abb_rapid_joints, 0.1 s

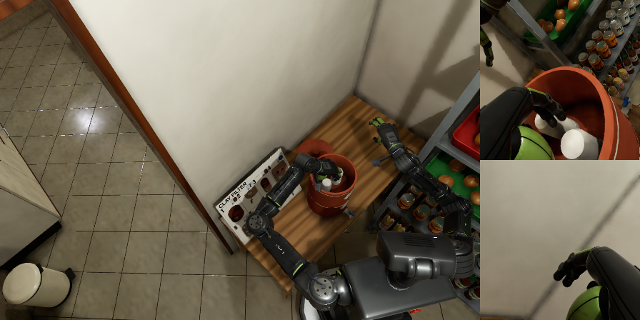R joints 43 39 -32 112 9 -63 44, 622 -221 383, 66 1 -75, 75 0 66, 55, tips 15 12 125, 24 82 126, 6 82 125, -10 40 66, -21 39 60. L joints 80 30 -72 89 100 -71 -33, 487 28 307, 0 0 -100, -3 100 0, 55, tips 17 -11 125, 24 -82 126, 6 -82 126, -10 -41 58, -22 -41 53. Torso joints 470. Base. Camera -49 363 1645, 48 1 -88, -21 -97 -13
T_ROB_R: MoveAbsJ [43.3,38.6,-31.6,112.4,9.0,-62.7,44.0], vmax, fine, tool0;
T_ROB_R: g_MoveTo 55.1;
T_ROB_R: Set_thumb [15.0,11.7,124.6];
T_ROB_R: Set_index [23.9,81.8,125.6];
T_ROB_R: Set_middle [6.1,81.9,125.5];
T_ROB_R: Set_ring [-10.2,40.3,65.9];
T_ROB_R: Set_little [-21.2,39.2,59.7];
T_ROB_L: MoveAbsJ [79.8,29.9,-72.0,88.9,100.3,-70.9,-33.1], vmax, fine, tool0;
T_ROB_L: g_MoveTo 55.5;
T_ROB_L: Set_thumb [17.4,-11.1,124.7];
T_ROB_L: Set_index [23.6,-81.6,125.5];
T_ROB_L: Set_middle [5.6,-81.6,125.5];
T_ROB_L: Set_ring [-9.7,-41.2,58.4];
T_ROB_L: Set_little [-22.1,-40.7,53.3];
Set_torso [469.8];
Set_base [0.0,0.0,0.0];

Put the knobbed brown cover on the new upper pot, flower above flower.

T_ROB_R: MoveAbsJ [44.6,38.5,-31.8,112.6,10.2,-65.2,43.4], vmax, fine, tool0;
T_ROB_R: g_MoveTo 55.3;
T_ROB_R: Set_thumb [15.1,11.0,124.6];
T_ROB_R: Set_index [23.9,81.6,125.6];
T_ROB_R: Set_middle [5.9,81.1,125.5];
T_ROB_R: Set_little [-20.8,39.3,59.8];
T_ROB_L: MoveAbsJ [83.8,29.4,-70.4,88.1,102.8,-74.4,-31.4], vmax, fine, tool0;
T_ROB_L: g_MoveTo 56.3;
T_ROB_L: Set_thumb [15.3,-10.7,124.6];
T_ROB_L: Set_index [23.5,-81.9,125.4];
T_ROB_L: Set_middle [6.4,-82.6,125.4];
T_ROB_L: Set_ring [-9.7,-40.2,61.4];
T_ROB_L: Set_little [-22.1,-40.7,56.3];
Set_base [-0.1,0.1,0.0];
